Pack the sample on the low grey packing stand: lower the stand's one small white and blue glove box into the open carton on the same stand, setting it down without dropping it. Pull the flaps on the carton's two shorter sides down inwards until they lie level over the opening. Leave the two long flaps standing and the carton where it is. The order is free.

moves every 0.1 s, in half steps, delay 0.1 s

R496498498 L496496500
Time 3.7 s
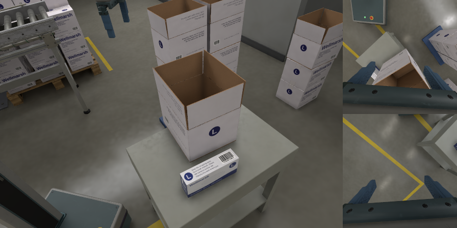C543 R480606247500600500526500597110e398585269 L448574435500600500526500597110e388490496

hold
L497498501
L501502503500500496500
L506506506499502493500
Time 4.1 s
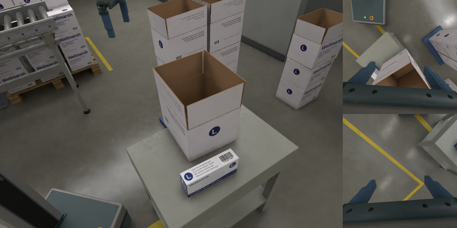C543 R480607247500600500526500597110e398585269 L448574435500600500526500597110e388490496

L511510508499502490500
L515514510497502489500
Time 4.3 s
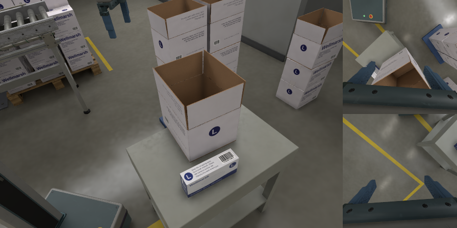C543 R480607247500600500526500597110e398585269 L449575435502600500526500597110e387492497

L519518510498502487500
L524522511497502485500
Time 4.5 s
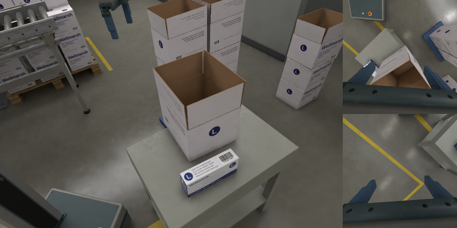C543 R480607247500600500526500597110e398585269 L451577436505600499527500596110e386497499

L528524511499500481500
L534528509498498478500e487610516
